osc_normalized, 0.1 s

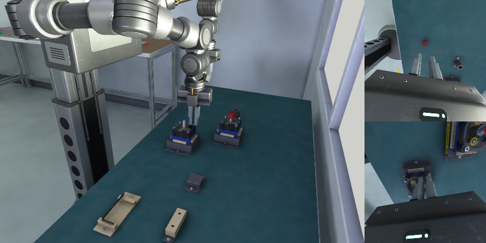R 496 -17 88, 0 0 -100, 97 24 0, 7. L 387 304 147, 0 0 -100, 100 -3 0, 20. Base. Camera 864 -739 515, -44 77 -47, 86 50 1

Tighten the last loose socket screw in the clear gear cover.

[0.000, 0.000, 0.000, -0.001, 0.000, -0.331, 1.00, 0.000, 0.000, 0.000, 0.000, 0.000, 0.000, 0.64, 0.000, 0.000, 0.000]
